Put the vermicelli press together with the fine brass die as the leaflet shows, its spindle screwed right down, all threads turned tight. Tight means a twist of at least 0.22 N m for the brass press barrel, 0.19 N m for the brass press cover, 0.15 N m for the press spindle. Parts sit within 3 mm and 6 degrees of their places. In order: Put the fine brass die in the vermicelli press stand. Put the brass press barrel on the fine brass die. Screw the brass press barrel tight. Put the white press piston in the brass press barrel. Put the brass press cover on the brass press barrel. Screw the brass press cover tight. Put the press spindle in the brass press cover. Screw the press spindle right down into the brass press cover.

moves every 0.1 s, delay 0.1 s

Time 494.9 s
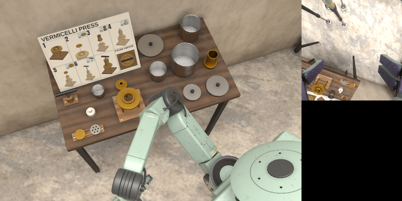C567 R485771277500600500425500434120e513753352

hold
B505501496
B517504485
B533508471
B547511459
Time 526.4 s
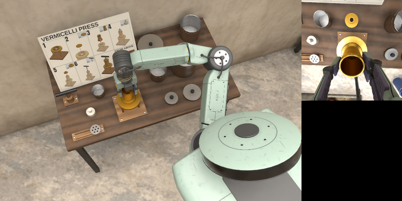C567 R474812391500600500599500515051e563762401

R500500501500562500500e500499499
R500500501500561500500e500498499
R500500501500563500500e500496498
R500500501500558500515
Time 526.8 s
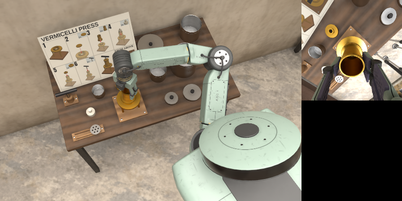C567 R474812391500600500574500432051e563761401

R500500501500538500509
hold
hold
R501500500500496500507
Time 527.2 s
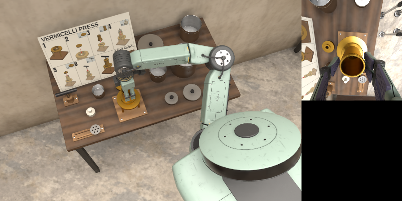C567 R474812392500600500537500407060e564758399

R500500500500477500500e498512506
R500500500500456500500
R499500500500444500500
R500500499500443500500
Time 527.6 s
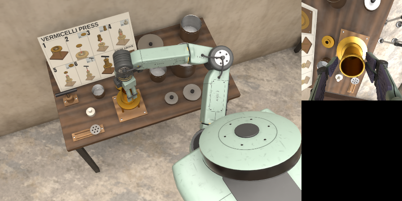C567 R474812392500600500571500430067e563764402

R500500499500443500500e494523509
R500500500500443500500
R500500500501442500500e498506502
R501500500501443500500e500498499
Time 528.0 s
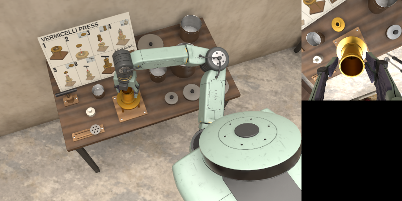C567 R474812392500600499600500505067e561771405

R501500500500443500500e501494498
R500500500500443500500
R500500500500442500500e500499500
R500500500500442500500e499503501
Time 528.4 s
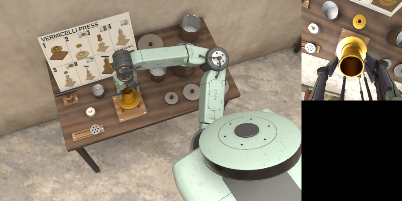C567 R474812391500600500564500577067e561771405

R500500500500444500500e501495498
R500500500500443500500
R500500500500444500500e500499500
R500500500500443500500e500500500
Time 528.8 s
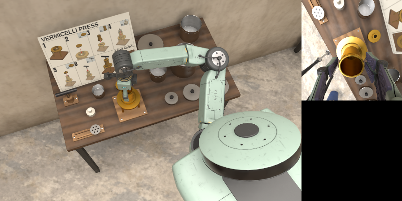C567 R474812391500600500487500599067e561771405

R500500500500442500500e501496499
R500500500500443500500e500500500
R500500500500444500500e499502501
R500500500500443500500e500500500
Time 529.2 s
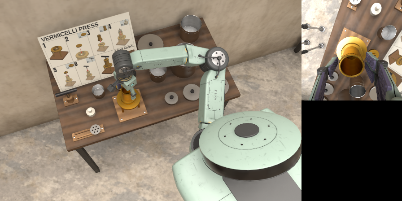C567 R474812391500600500418500557067e561771405

R500500500500443500500e500500500
R500500500500442500474e501497499
R500500500500443500500
R500500500500446500500e501497499
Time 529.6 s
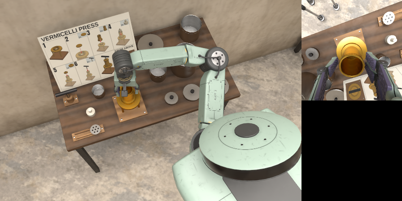C567 R474812391500600500402500478065e561771405

R499501500500467500500e502492497
R500500500500487500500
hold
hold
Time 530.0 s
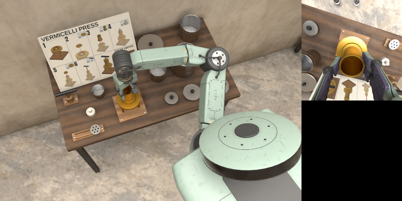C567 R474812391500600500419500442051e561769404

hold
hold
R499500499500523500500
R499500499500546500500
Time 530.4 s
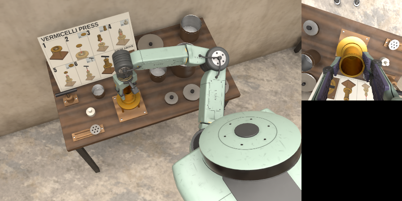C567 R474812391500600500417500444051e562768404

R500500499500556500500
R500500500500558500500e504485494
R500500500500557500500e502492497
R499500500500557500500e500498499
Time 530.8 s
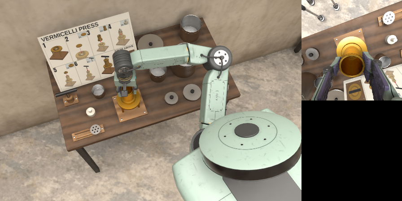C567 R474812391500600500402500520050e563762402

R499500500500558500500e500498499
R499500500500558500500e499500500
R499500500500557500500e499499500
R499500501500557500500e498505502
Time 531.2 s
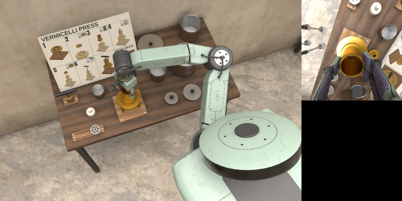C567 R474812391500600500449500586050e563762401

R499500501500557500500e499500500
R499500501500557500500e499502501
R500500501500558500500e500497499
R500500501500557500500e499502501
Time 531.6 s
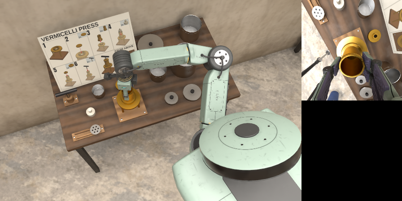C567 R474812391500600500529500596050e563762402

R500500501500557500500e500498499
R500500501500557500500e499501500
R500500501500556500500e500497498
R500500501500558500500e499500500
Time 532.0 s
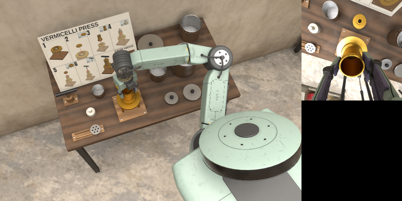C567 R474812391500600500590500544050e563762401

R500500501500558500500e500501501
R500500500500558500500e499504502
R501500500500556500500e501496498
R501500500500557500500e501499499
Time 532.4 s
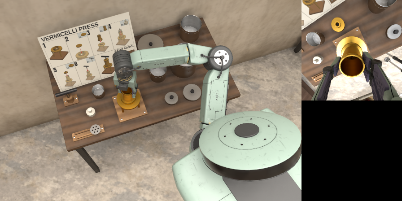C567 R474813391500600500593500464050e563762401

R501500500500557500500e501496498
R501500500500554500500
R500500500500535500500
hold
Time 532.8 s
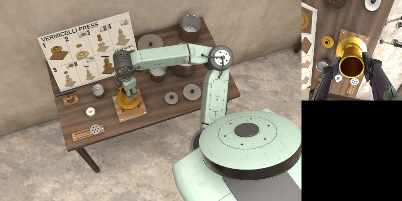C567 R474813391500600500543500410051e564758400

R501500500500504500500
hold
hold
R500500500500501500515
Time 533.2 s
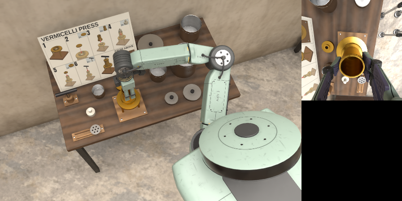C567 R474813391500600500538500408051e564758400

R500500500500501500509
hold
hold
hold
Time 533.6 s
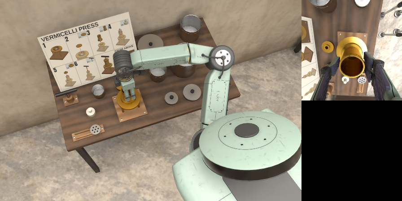C567 R474813391500600500537500407060e564758400

hold
R500485501500494500500
R499470501500486500500
R488460498500480500500
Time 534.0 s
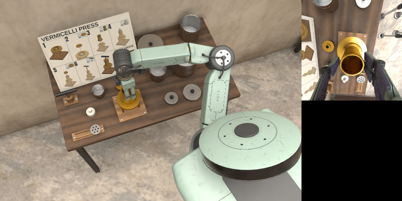C567 R474807392500600500546500411060e563756399

R475464495500477500472
R458485492500474500500e454503504
R449511490500473500500e446514507
R446531488500471500500e444522507
